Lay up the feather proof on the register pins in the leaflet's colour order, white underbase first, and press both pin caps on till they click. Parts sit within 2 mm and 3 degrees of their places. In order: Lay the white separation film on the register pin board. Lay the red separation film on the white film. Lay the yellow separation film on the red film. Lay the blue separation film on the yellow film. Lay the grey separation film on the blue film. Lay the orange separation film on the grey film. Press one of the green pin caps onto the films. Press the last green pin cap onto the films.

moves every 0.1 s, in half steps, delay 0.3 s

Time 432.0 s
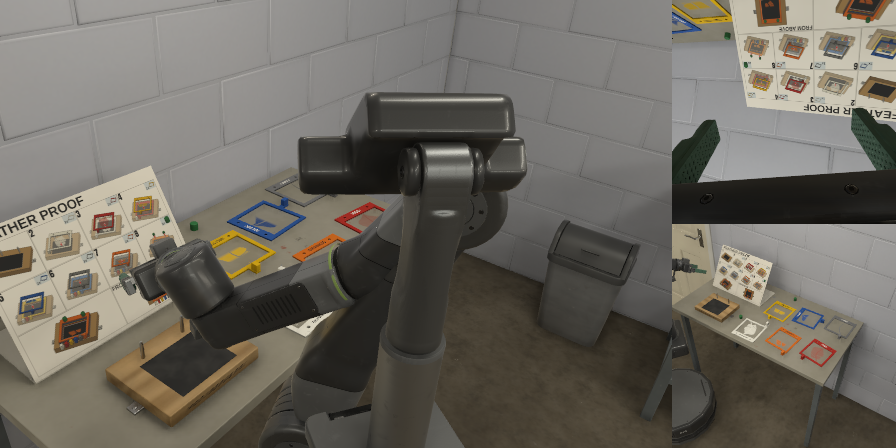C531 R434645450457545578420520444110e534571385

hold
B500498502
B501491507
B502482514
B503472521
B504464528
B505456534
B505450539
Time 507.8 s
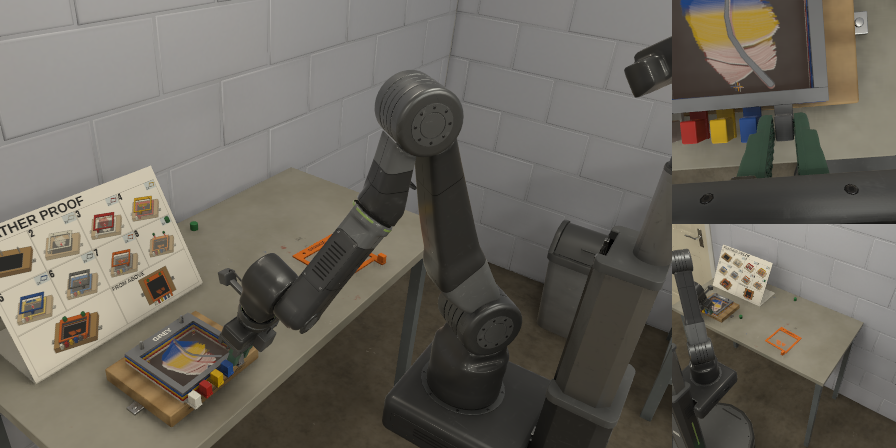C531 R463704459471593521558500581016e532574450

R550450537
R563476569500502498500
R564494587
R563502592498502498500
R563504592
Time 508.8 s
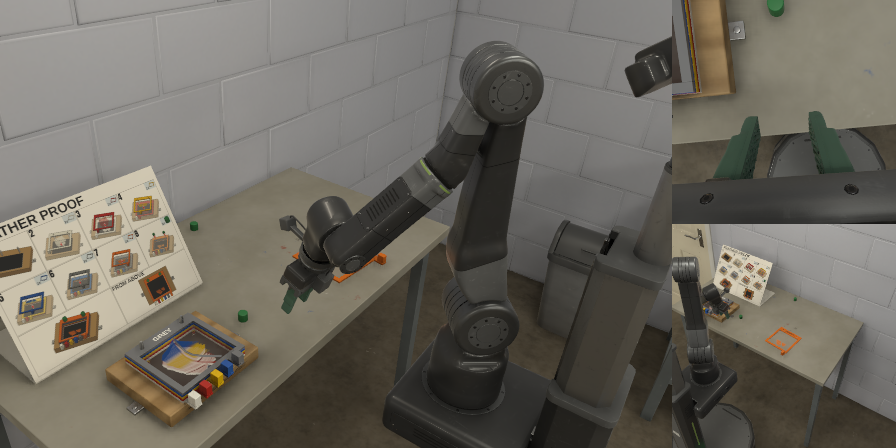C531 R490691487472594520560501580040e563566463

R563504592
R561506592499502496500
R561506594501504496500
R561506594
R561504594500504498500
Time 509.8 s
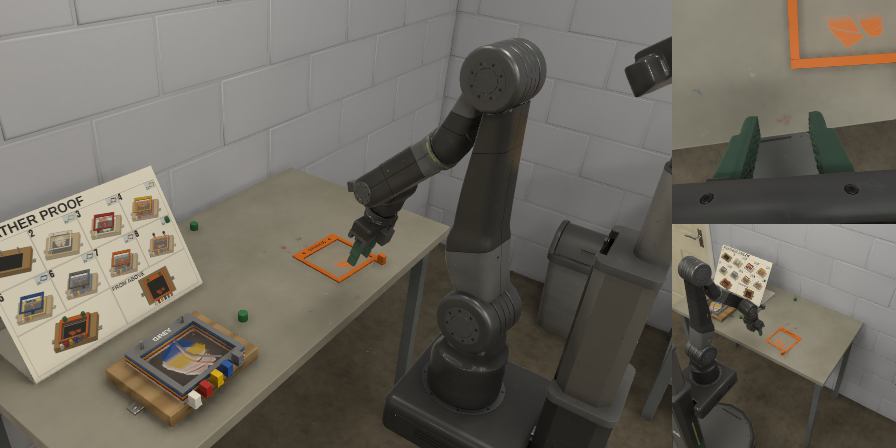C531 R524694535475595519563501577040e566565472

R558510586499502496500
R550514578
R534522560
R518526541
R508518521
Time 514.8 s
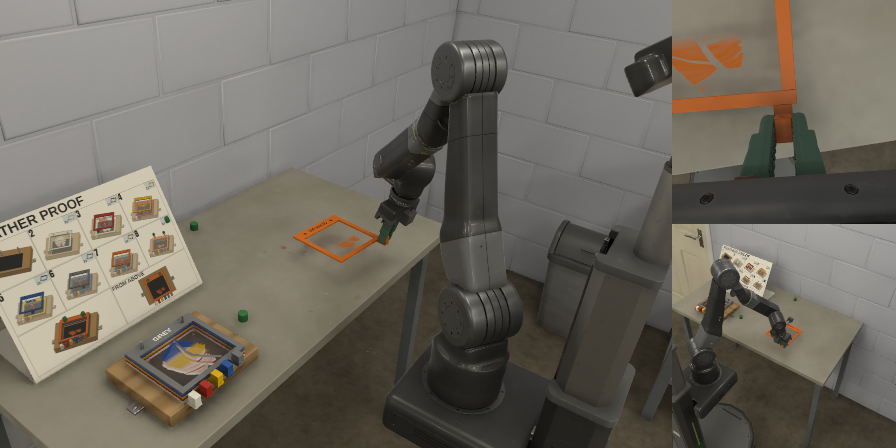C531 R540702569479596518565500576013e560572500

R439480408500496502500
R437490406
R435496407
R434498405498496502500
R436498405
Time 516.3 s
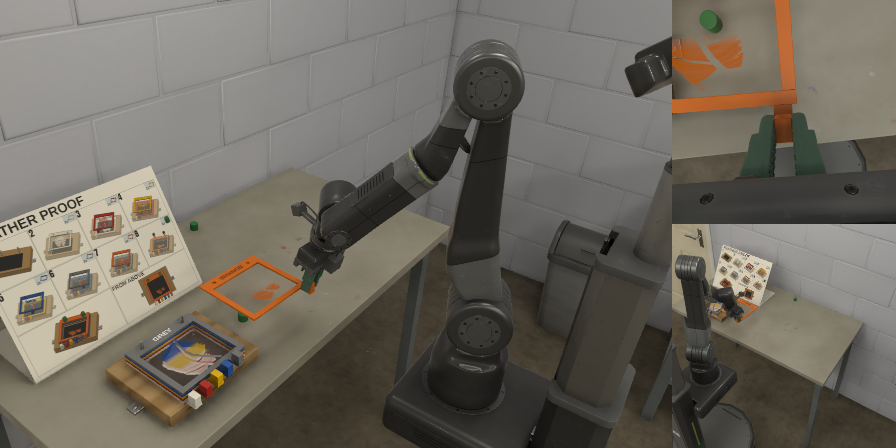C531 R493693502478596518560499580013e559566466

R437500408498498500500
R443506416
R451510428498498500500
R464516450
R478520470
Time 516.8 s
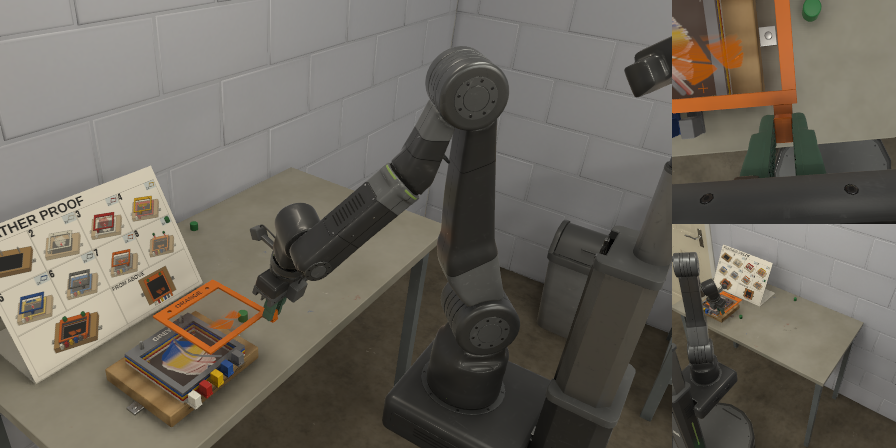C531 R476693477477596517559499581013e549568460

R489514486
hold
hold
hold
hold
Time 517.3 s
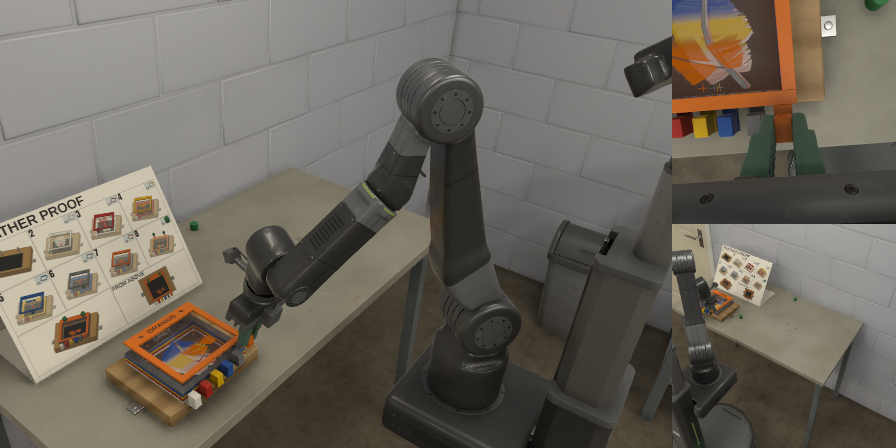C531 R467697465477596516558500581013e540571455

hold
R503498504
hold
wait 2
R502502500
R504504499
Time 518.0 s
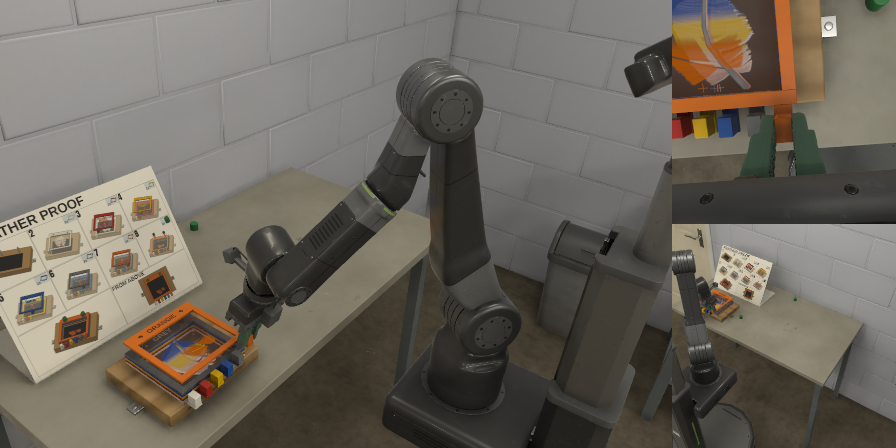C531 R467697465477596516558500581013e540571455

R502508500500500502500
R502512500
R502518500
R502518500
R502516502
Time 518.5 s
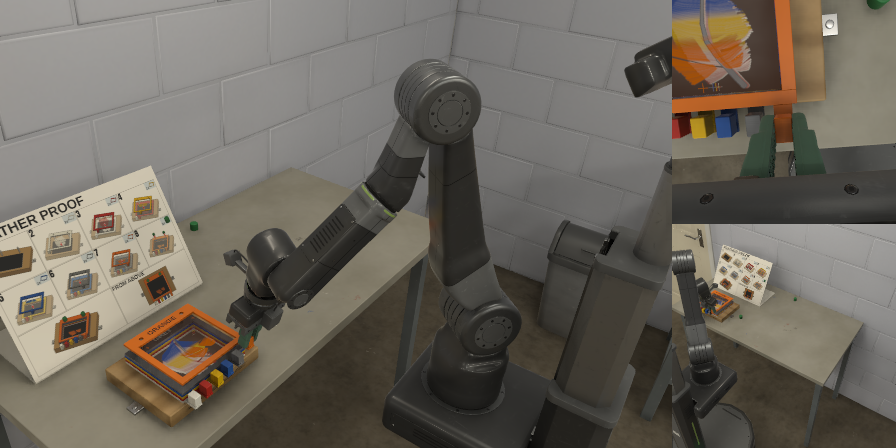C531 R467699465477596517558500581013e539571454

R502510502
R502504502
hold
hold
R502500502500500500514
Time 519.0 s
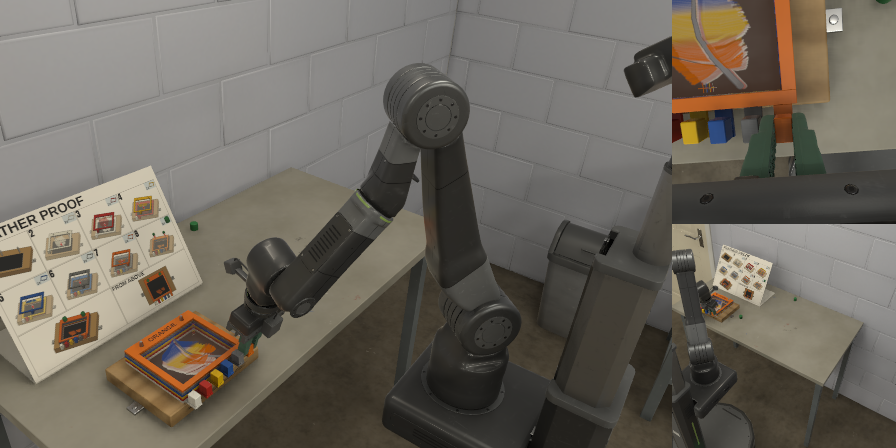C531 R467703465476596516558500581013e535573454

R502500502500500500503
hold
hold
hold
R502498500
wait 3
R506482499
R509462496500500500530
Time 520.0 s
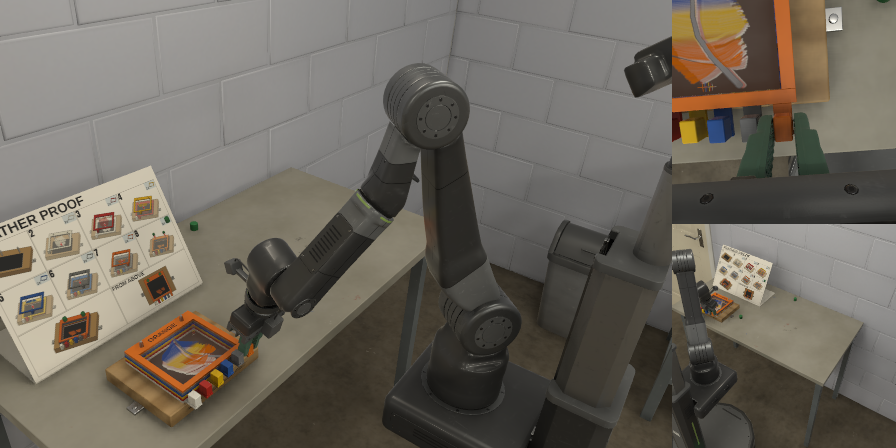C531 R467703465476596517558500581016e535573454

R515442501500496500500
R516434511500492500500
R512452532500482500500
R504480550500472502500
R495500558500466502500
R495506556502464502500
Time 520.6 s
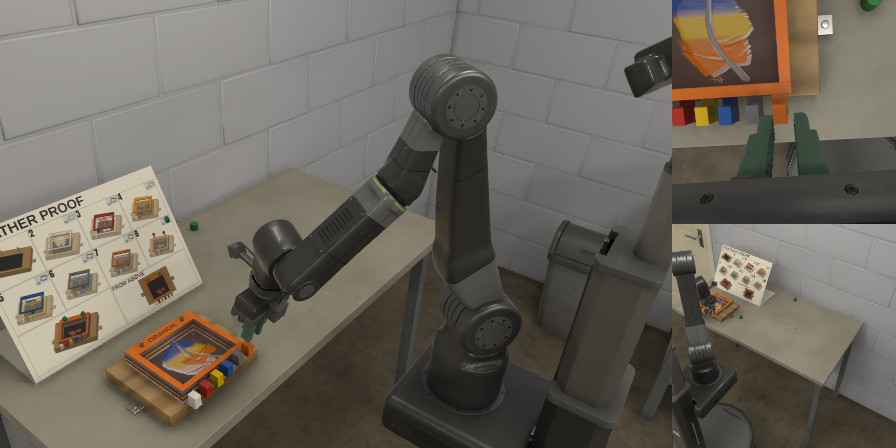C531 R470692465476596516556500583024e547569456

R495506556502464502500
R494506554502464502500
R494508554500464502500
R496508554501464504500
R497508556501464504500
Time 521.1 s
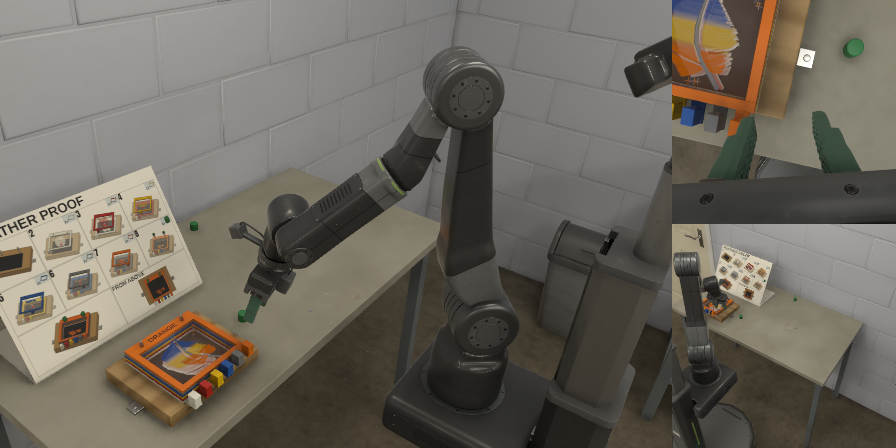C531 R469691481470595507525501597046e548568463

R496508554502464502500
R496510554500464502500
R496510554500464502500
R494516554500464502500
R492522551500468502500
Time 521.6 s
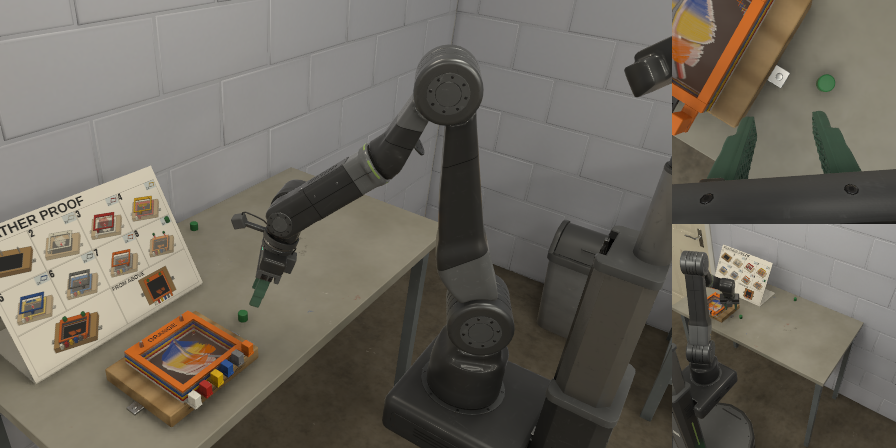C531 R468693494467594498495500600046e544569469

R489530539500480502500
R491532524
R494520509502498500500
hold
hold
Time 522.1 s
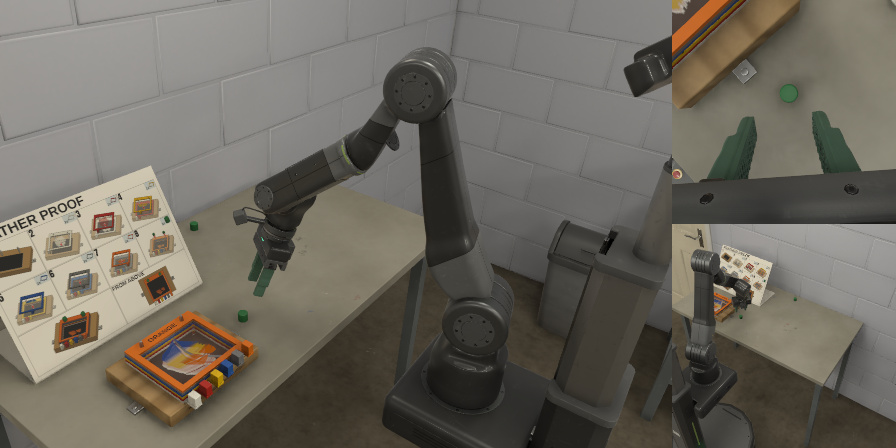C531 R466699507467594488467501594046e536573479

hold
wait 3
R502498498
hold
hold
hold
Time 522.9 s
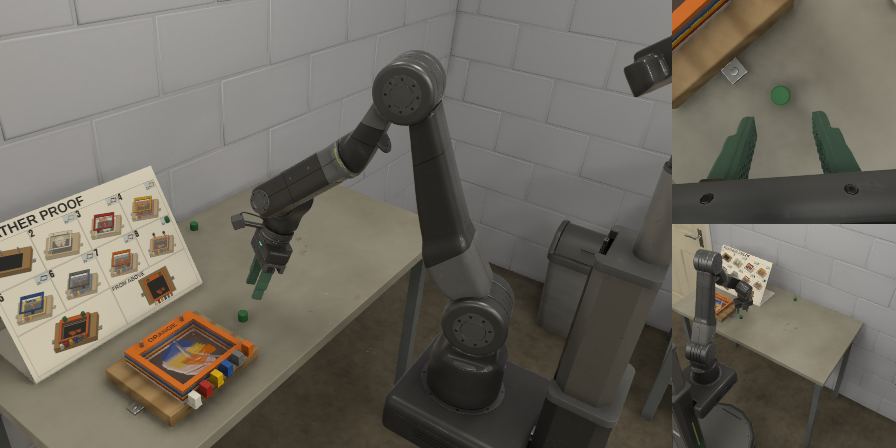C531 R465701508468594489466500594046e533575480

R493524495500500500490
R484548489
R479562488
R480560490
R484548493
R491532494
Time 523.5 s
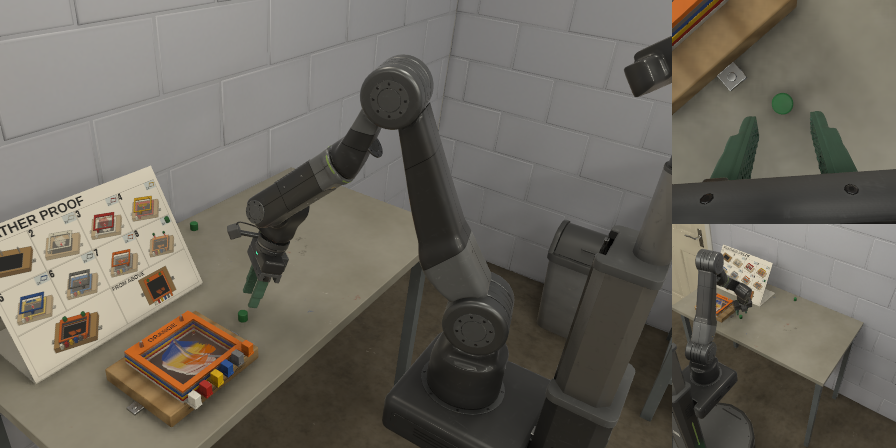C531 R462708507468594488466500594036e528577481

R497514496
hold
hold
R502500500500500500464
hold
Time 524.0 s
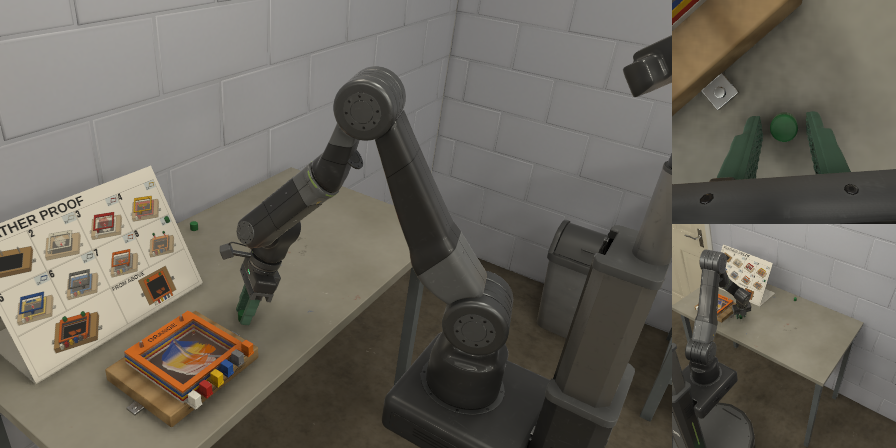C531 R459718505468594489466500594036e518583483

hold
hold
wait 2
R502482500
R502466500
R502450500
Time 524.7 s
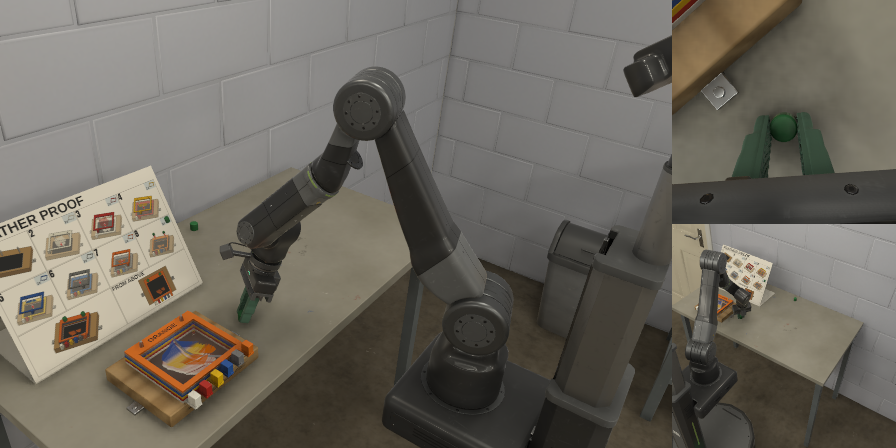C531 R459718505468594489466500594021e518583483

R502442500
R502444500
R502458500
R502478500
R502492500
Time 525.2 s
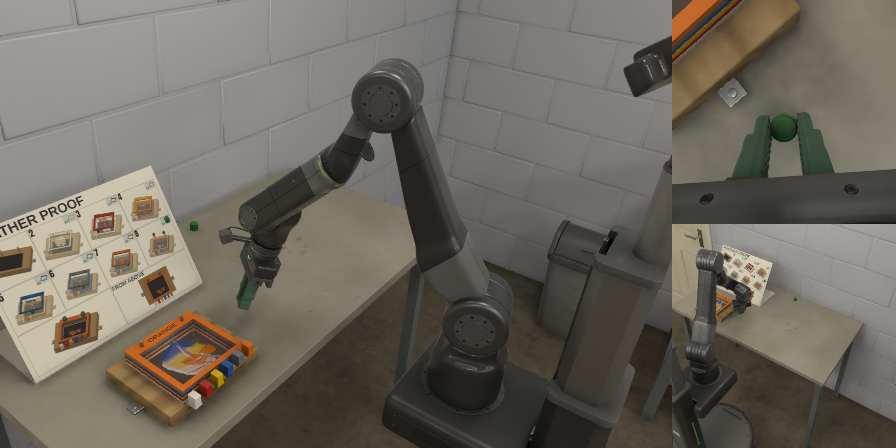C531 R459705505468594489466500594021e527577480

hold
hold
R487484486500504500500
R472470471500508500500
R454462452500516500500
R439462439500526502500
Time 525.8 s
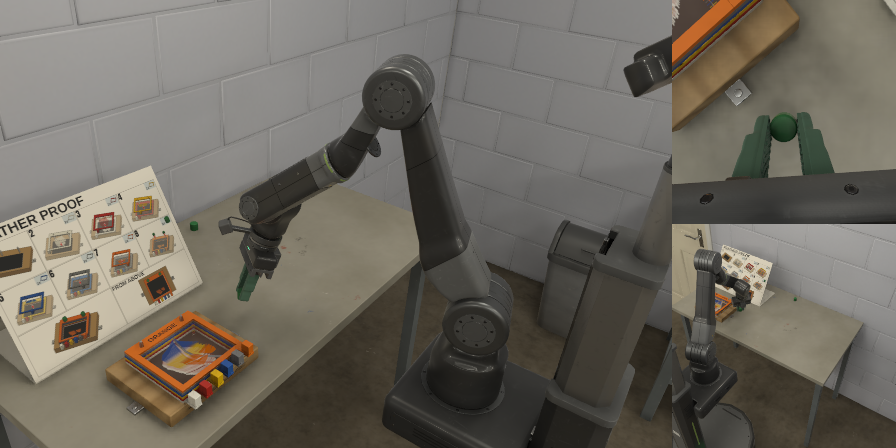C531 R458702505468594489467500595021e529576478

R429472430500530502500
R427484429500532500500
R427492429498532500500
R427496429498532502500
R429496428500532502500
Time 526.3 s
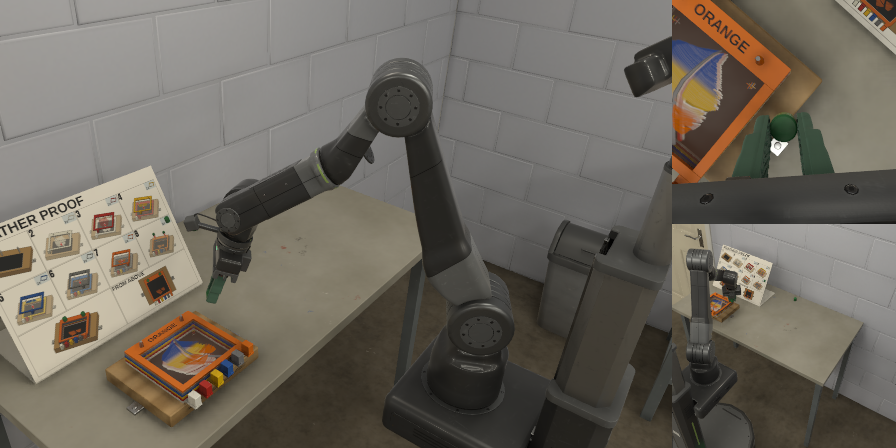C531 R441694489467594497490500599021e526577468

R431498430500530500500
R439504439498522500500
R449512449498512502500
R464516464500506502500
R479518478
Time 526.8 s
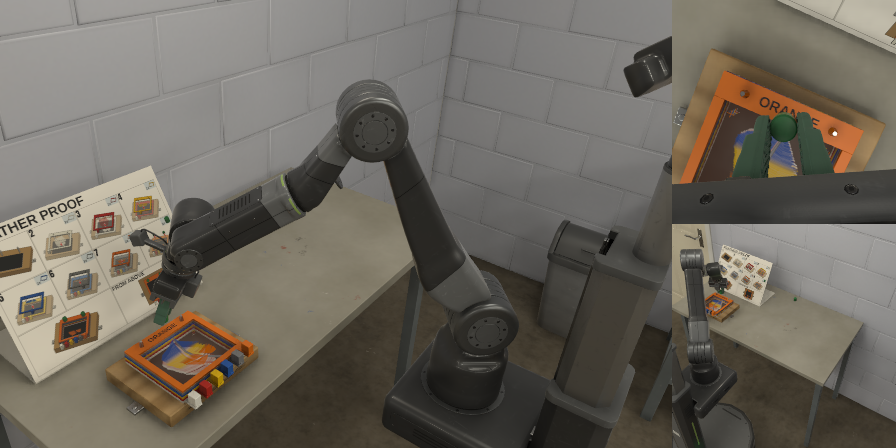C531 R423694472467594505515500599021e517582460

R494512491
hold
hold
hold
hold
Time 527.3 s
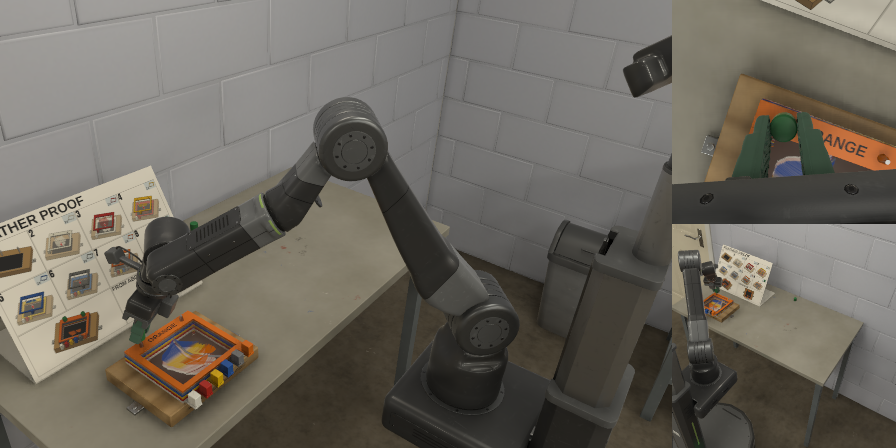C531 R416698465467594507519500598021e509587455

hold
R502498502
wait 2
R504504501498500500500
R504510499
R504514499
R504514499
R502512502
R502510502
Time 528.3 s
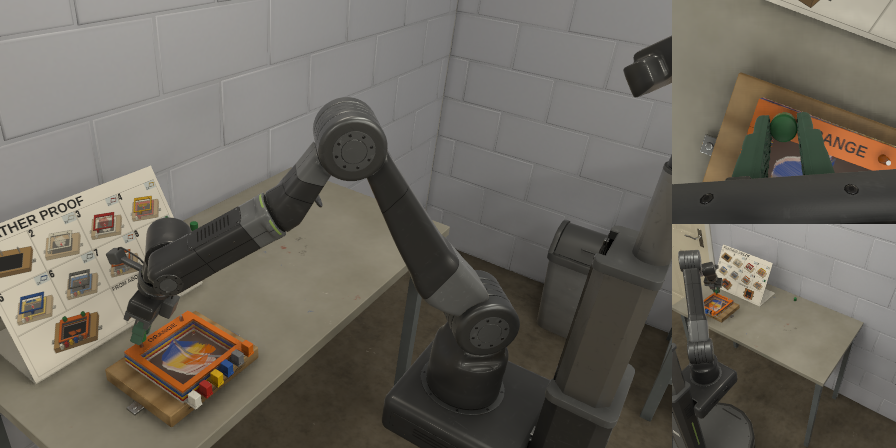C531 R416699465467594506519500598021e509588455

R502510500
R502510502
R502512502
R502514502
R502512502
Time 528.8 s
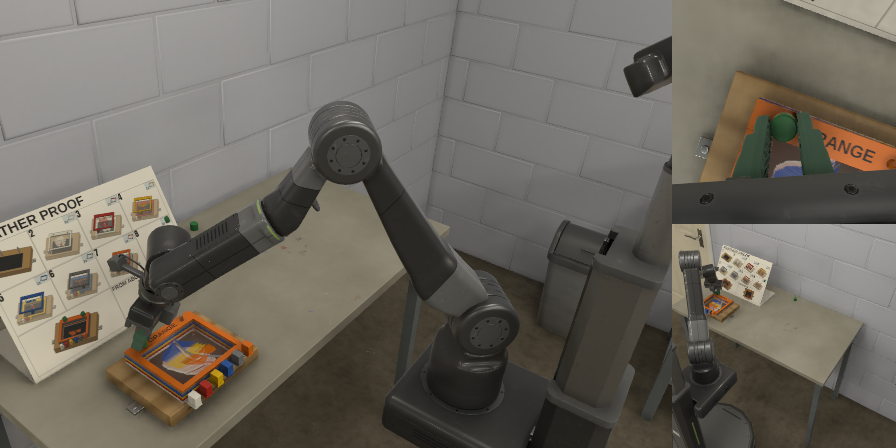C531 R416702465466594506519501598021e507589455

hold
hold
R502506502
R502498502
R502496502
R502494502
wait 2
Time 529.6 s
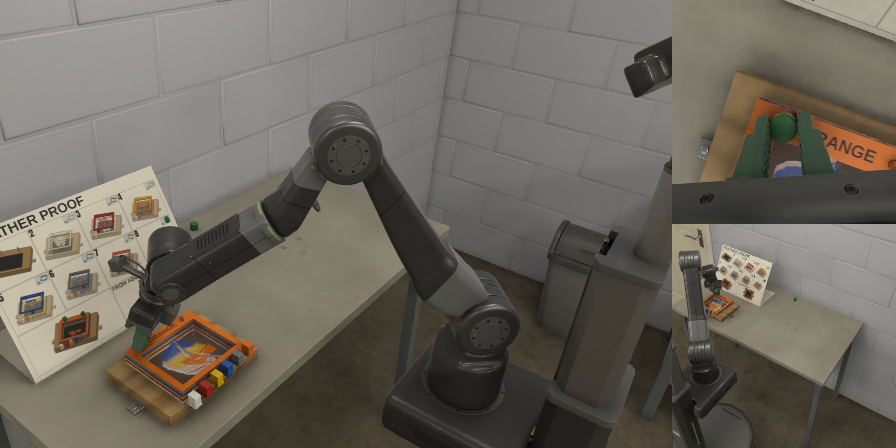C531 R416703465466594506519501598021e507589455

R502494502500500500515
R502494502500500500511
hold
hold
hold
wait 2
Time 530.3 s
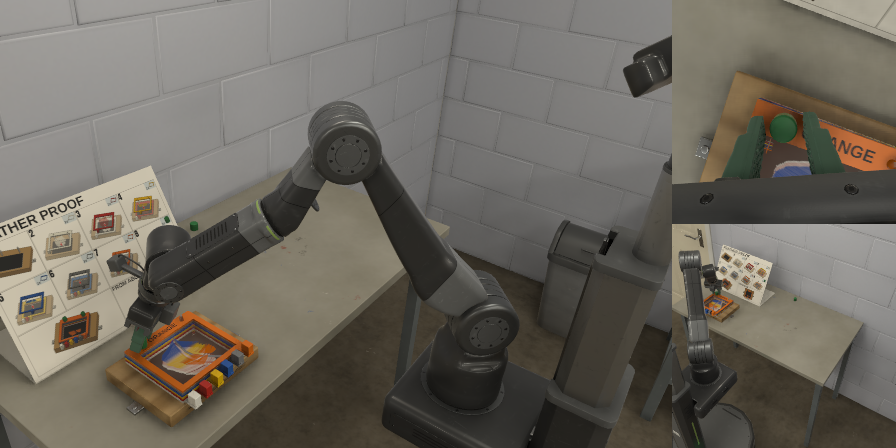C531 R416702465467594506519501598032e507589455

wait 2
R510480500
R516458501500500500514
R526438507
R531432520500502500500
R532448557500508502500
R528476590500512502500
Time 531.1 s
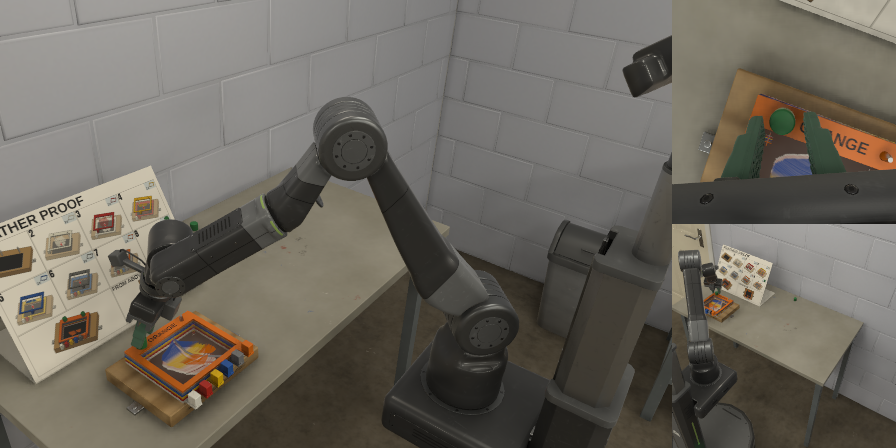C531 R418696465467594506519500598032e513585455

R523494608500514500500
R519500608500516502500
R520504610502518502500
R522504610502518502500
R520504610500518502500
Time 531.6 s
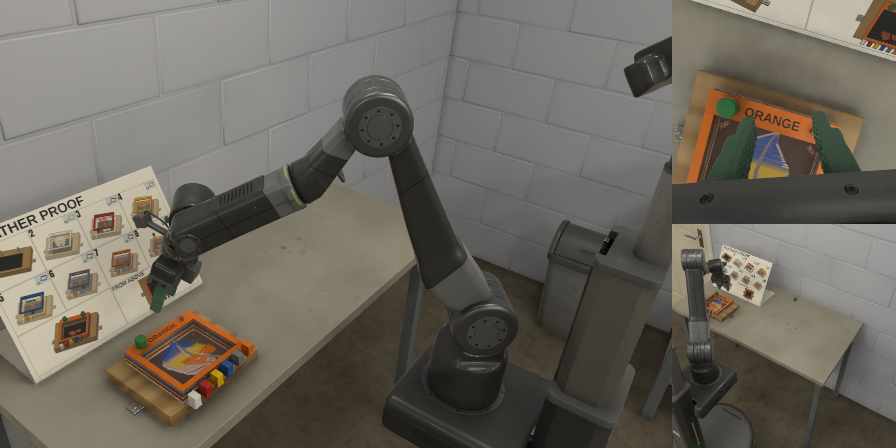C531 R425688485467594509528501596046e519580465

R518504611500518502500
R515506609502518502500
R515508609502518502500
R515506609502518502500
R515506609502518502500
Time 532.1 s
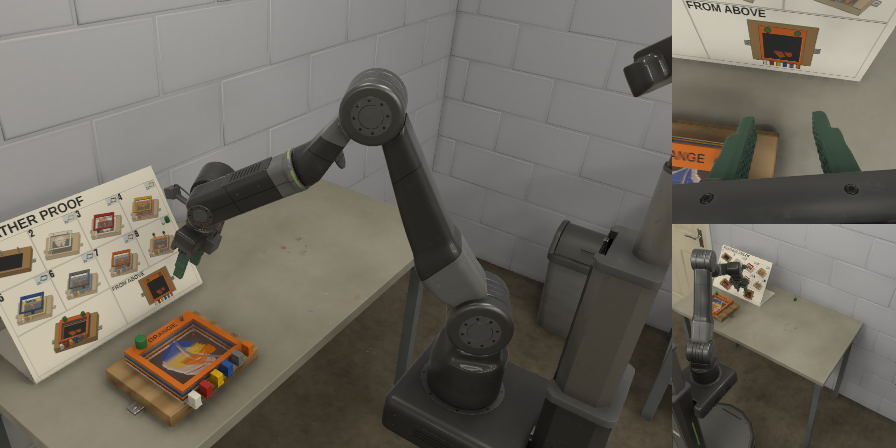C531 R430689511467593514542501591046e519581474

R511506610502518502500
R508506611502518502500
R501508610502516502500
R495508607502514502500
R484506607
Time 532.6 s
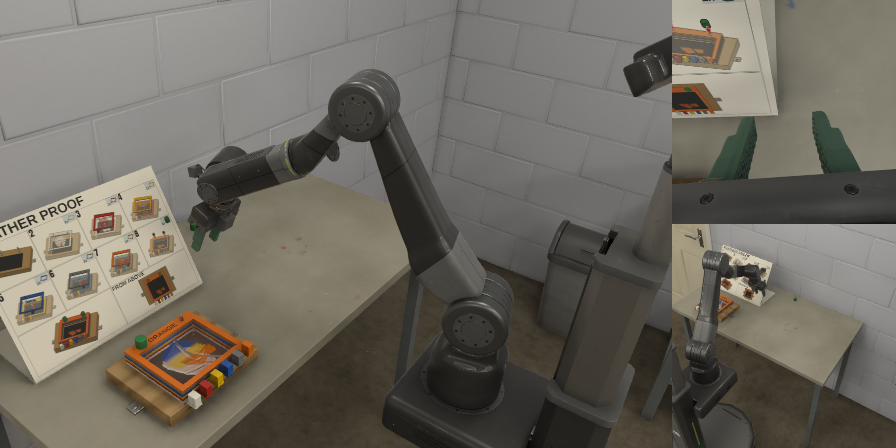C531 R433692541469593521556500583046e516585487

R478506604500504500500
R467506602
R460506598
R456512588
R460520577
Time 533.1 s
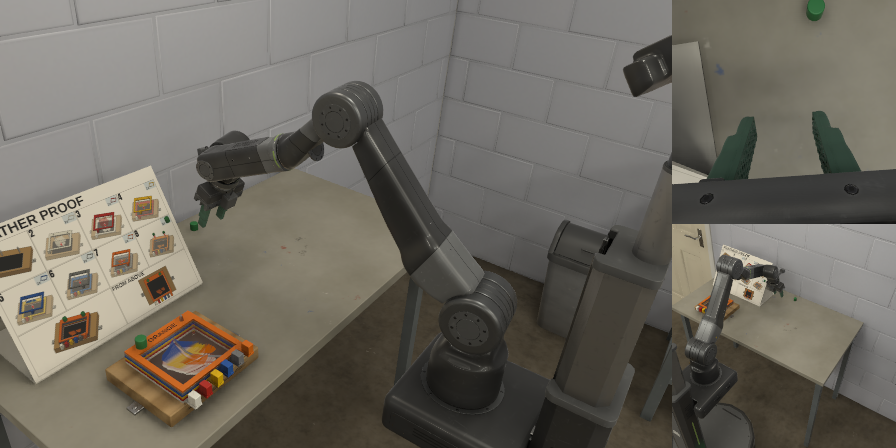C531 R430694573471593524565500576046e507600505

R468528555
R480530533
R490518512
hold
hold
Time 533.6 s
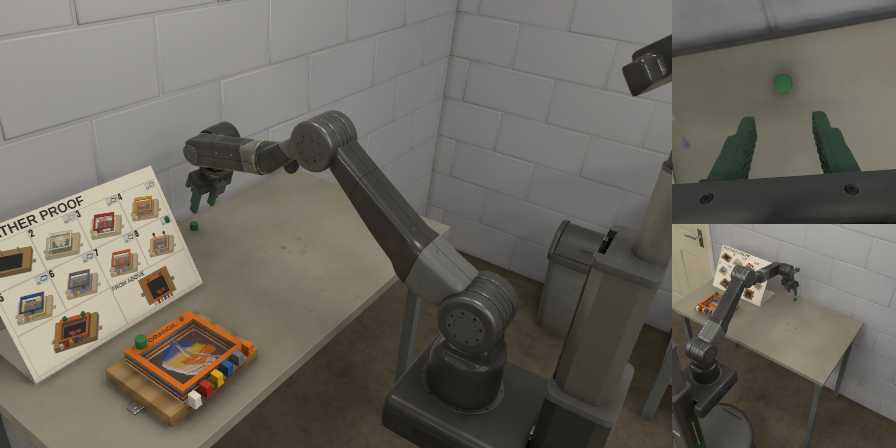C531 R420699593471593524565500576046e499616516

hold
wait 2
R500498498
R499498496
hold
hold
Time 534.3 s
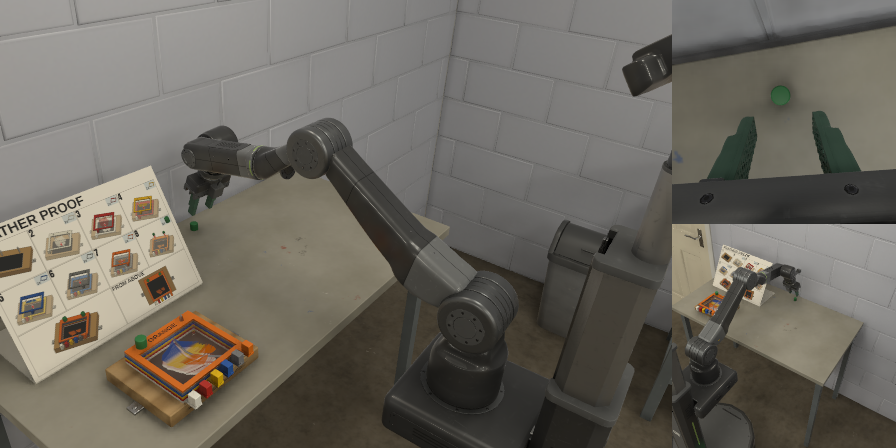C531 R419702595471592524565500576046e498619517

hold
R493520505500500500490
R482544512
R477562517
R479560516
R486548513
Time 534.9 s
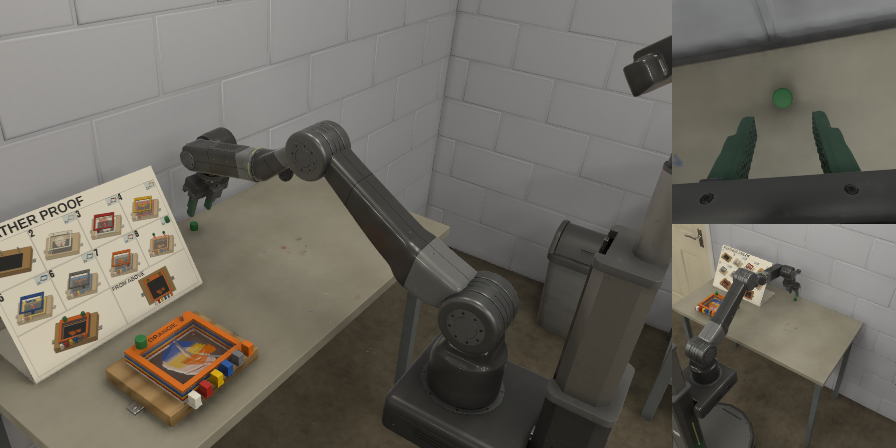C531 R417704595471592524565500576046e497620518

R491530508
R496514503
hold
hold
R502496498500500500464
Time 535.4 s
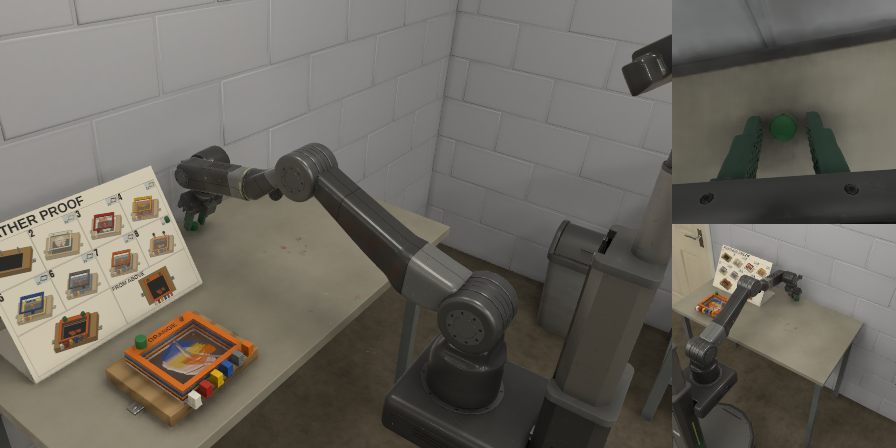C531 R413717599471593524565500576036e492634521

hold
hold
hold
hold
hold
R502484500
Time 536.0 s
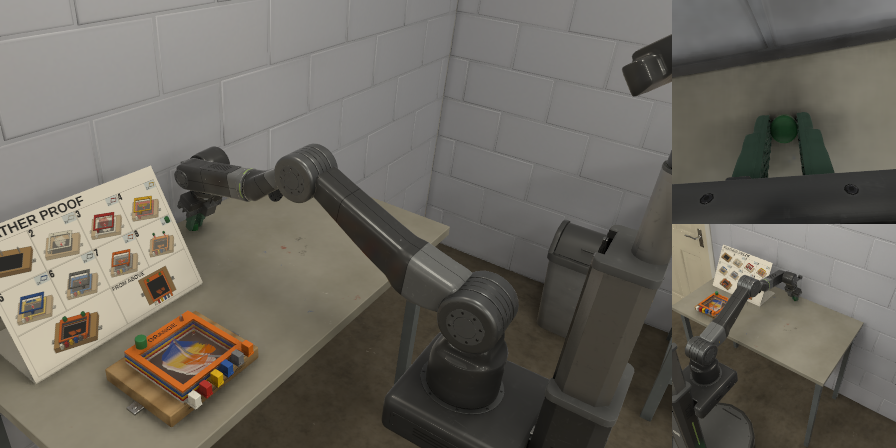C531 R413717599471593524565500576021e492635521

R502466500
R502448498
R502440498
R502446498
R502458500
R502476500
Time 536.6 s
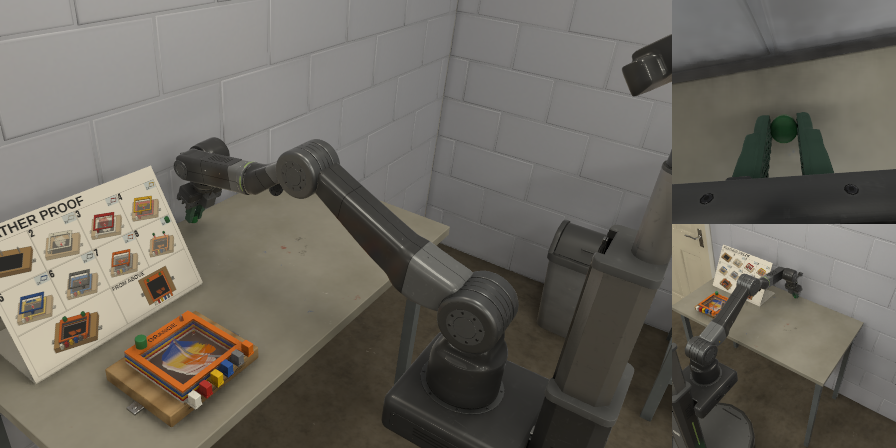C531 R413710599471593524565500576021e493632521

hold
hold
hold
R510484480
R520468459502498500500
R534456436502494500500
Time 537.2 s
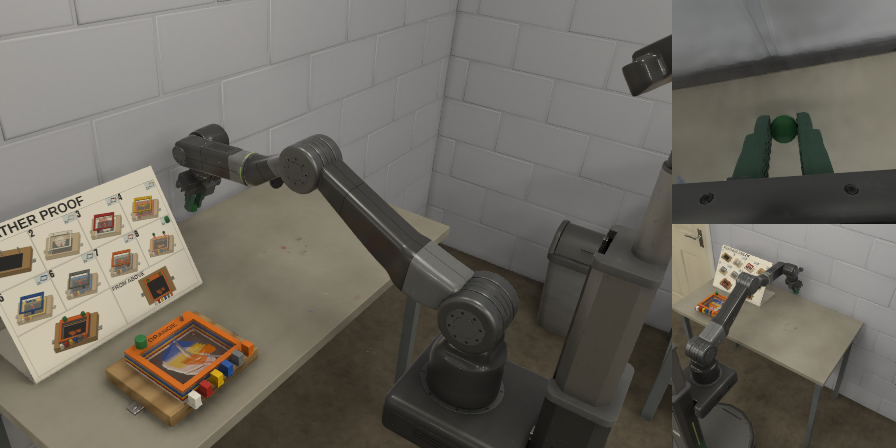C531 R413702599471593524565500576021e494629520

R545462420500490500500
R550472411498490500500
R549484407498488500500
R546494403500488498500
R543496400500488498500
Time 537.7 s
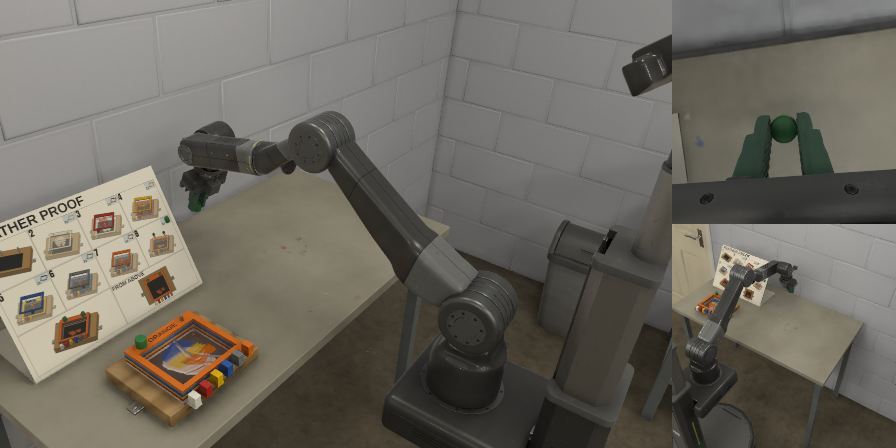C531 R419695587470592524561500579021e500611512

R539498399498488498500
R535498397498488500500
R530498396500488500500
R528496395500488498500
R522496396500488498500
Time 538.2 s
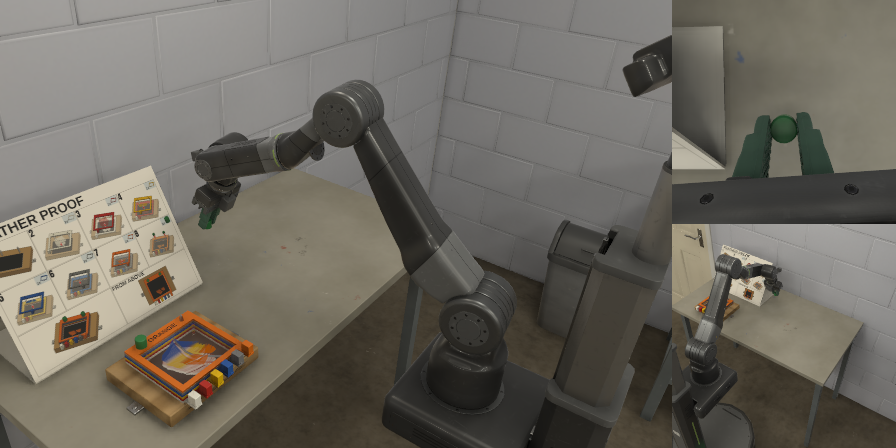C531 R431694558467592519551500586021e513590495

R516498395498488500500
R509498392498488500500
R503498393498488500500
R495498393500486500500
R489498394500486500500
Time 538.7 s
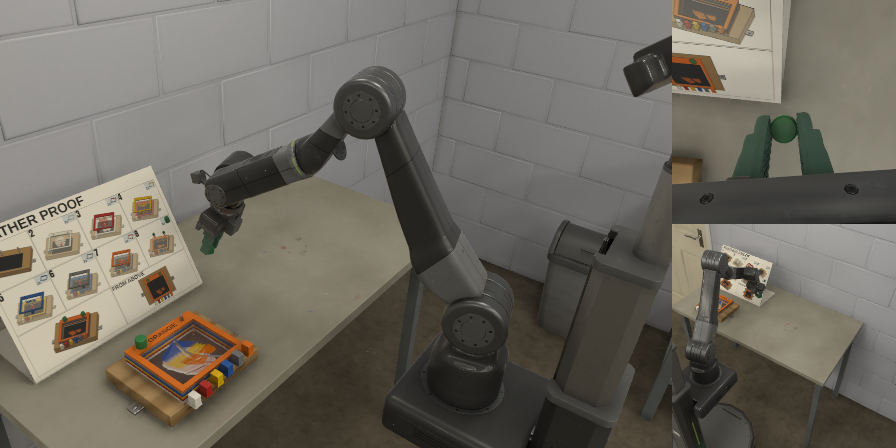C531 R436693532466592516543500591021e519583483

R485498395498488500500
R484500399498490500500
R484504409
R487510423500496500500
R492518447
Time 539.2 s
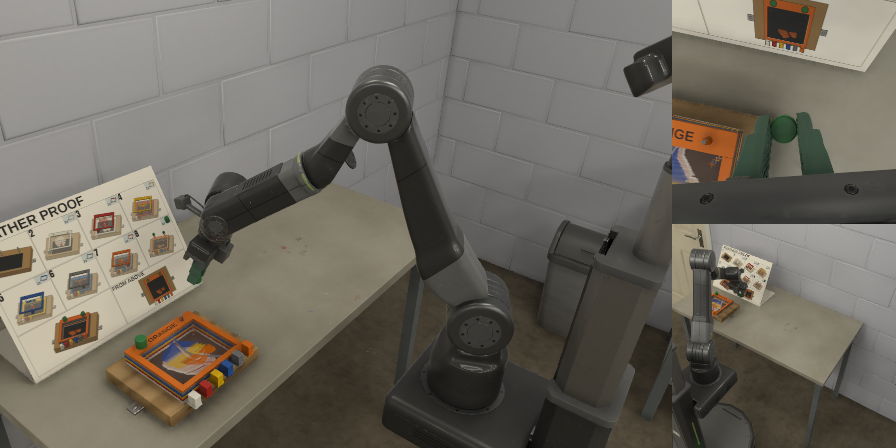C531 R433693501464593511531500595021e521579469

R496520468
R499512486
hold
R504500501
hold
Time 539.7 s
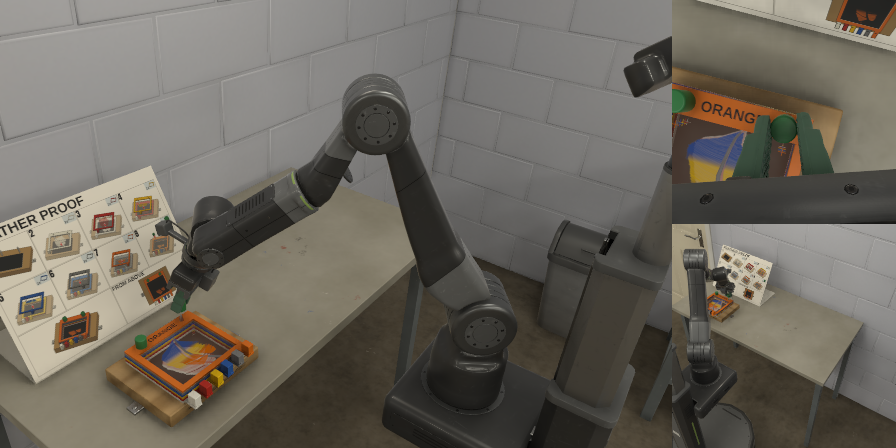C531 R430697486464593511529500596021e518581464

hold
R504504501
R504510501
R504514501
R504514501
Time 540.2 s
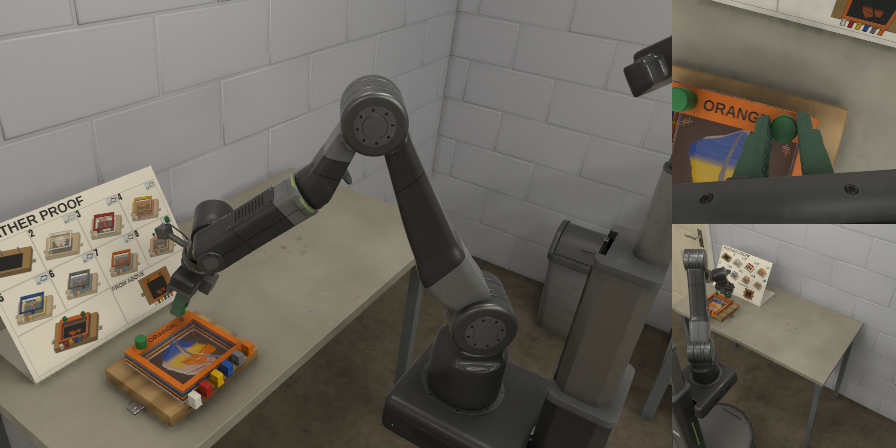C531 R430697485464593511528500596021e518581463

R502514500
R502512500
R502512502
R504510501
R504514501
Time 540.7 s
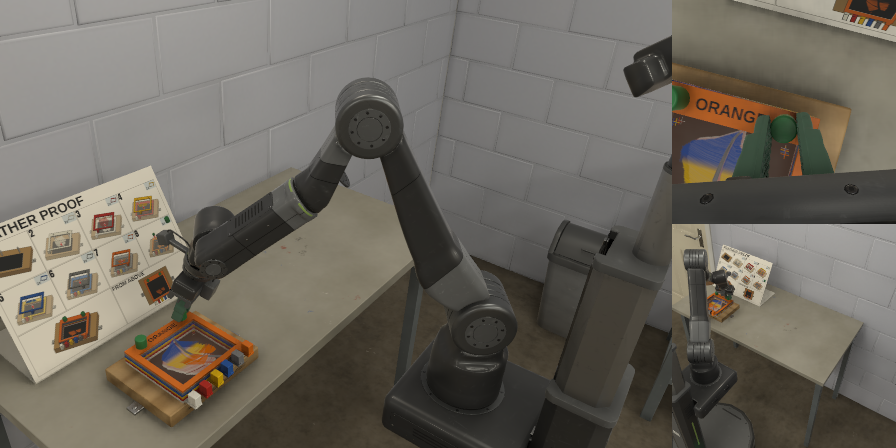C531 R430702485464593511528500596021e515583463

R504516501
hold
hold
R504506501
R504500501
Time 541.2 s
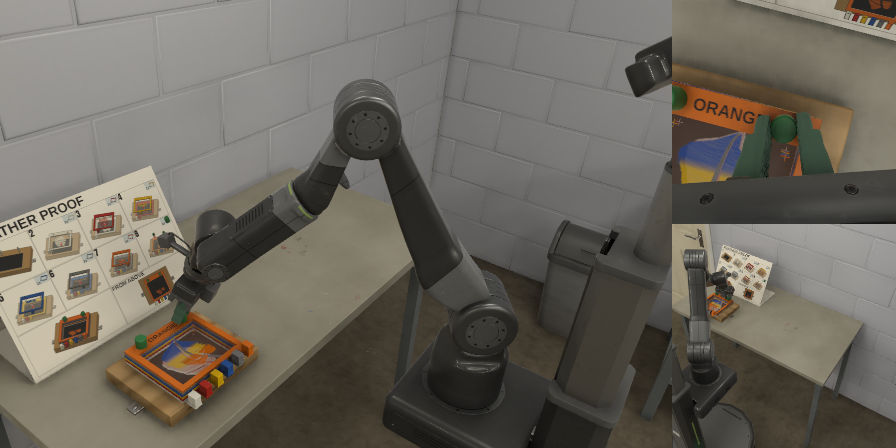C531 R430702485462592511528500596021e515583463

R504496501
R504494501
hold
hold
R504494501500502500515
R504494501500500500512
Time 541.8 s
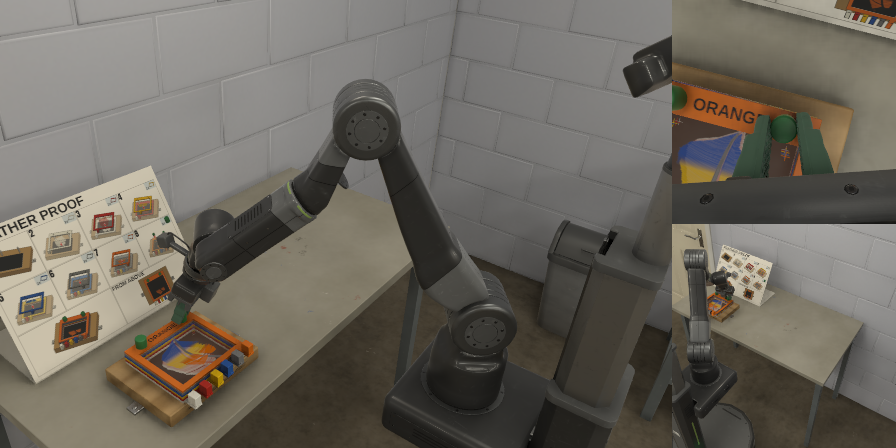C531 R430702485464593510528500596021e515583463

R504494501500500500500
hold
hold
hold
hold
hold
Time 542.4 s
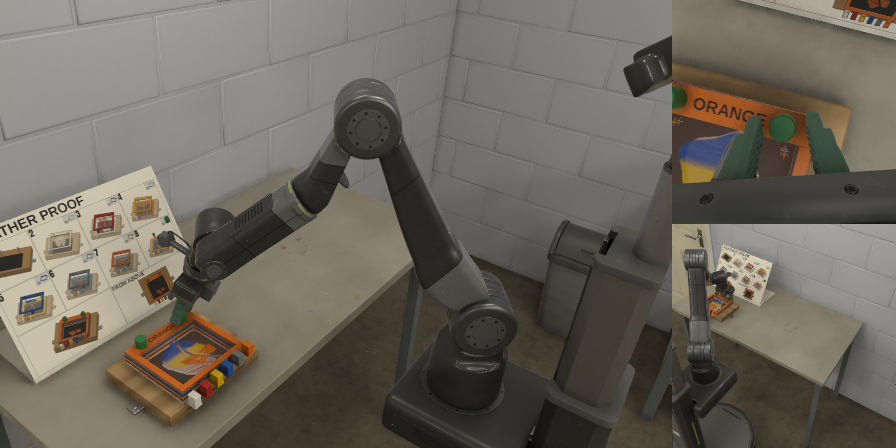C531 R431702485464593511529500596032e516582463

hold
hold
R502498502
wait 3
R508486500
R514470497500500500534
R522452496
R529442492
R538434486
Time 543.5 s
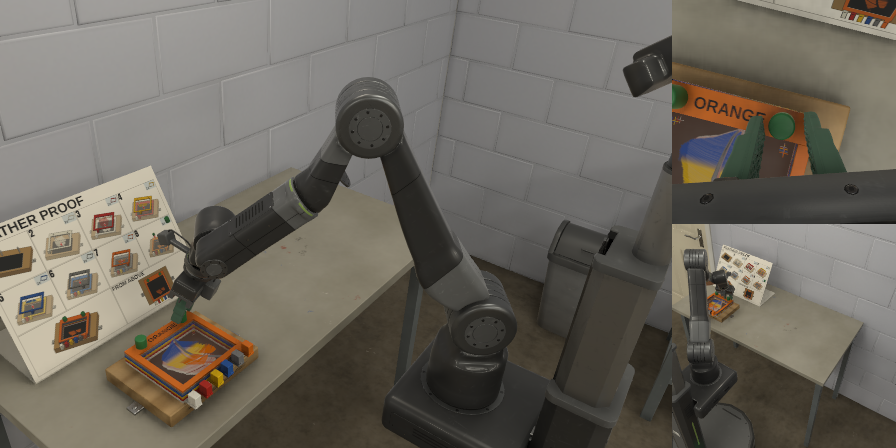C531 R431700485464593511529500596033e516582463

R549432478
R559436470
R563446467
R553460471
R539474480
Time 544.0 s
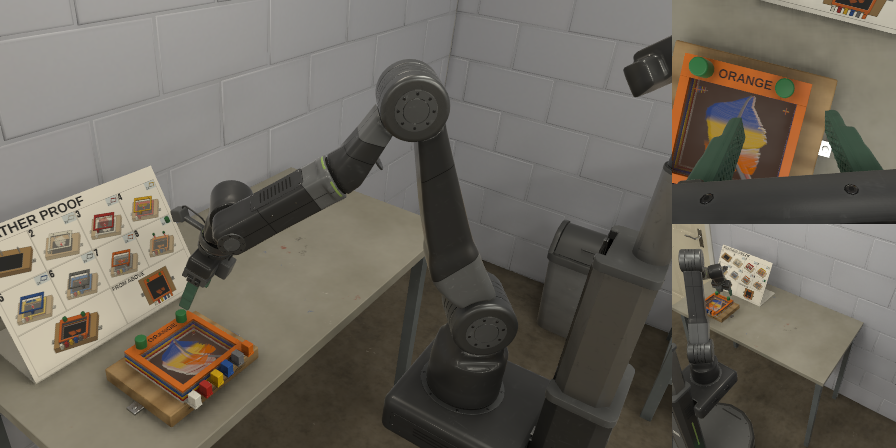C531 R443682480464593511529500596067e536572462

R520488490
R507496496
hold
hold
hold
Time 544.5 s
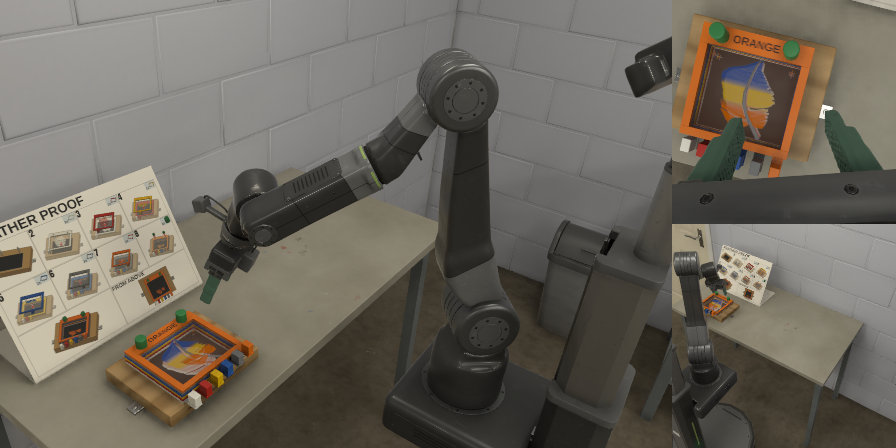C531 R451676475464593511529500596067e547569461

hold
hold
hold
hold
hold
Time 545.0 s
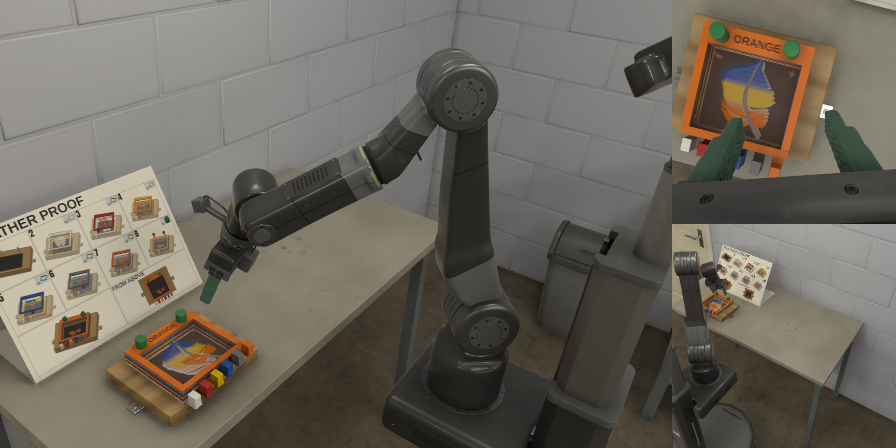C531 R451676475464593511529500596067e547569461

hold
hold
